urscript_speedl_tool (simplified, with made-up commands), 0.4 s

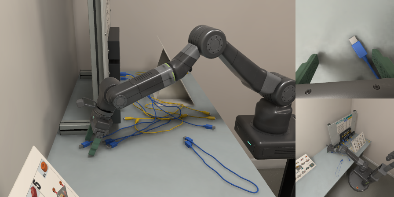R -200 591 918, -37 92 -12, -30 0 95, 94. Base. Camera 613, 1 40 92, 100 -2 0

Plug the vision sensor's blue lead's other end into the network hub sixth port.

speedl(in_tool([-0.003, 0.000, 0.012, -0.01, 0.00, 0.02]), a=5)
rq_move(38)
set_base([0.000, 0.000, 0.000])
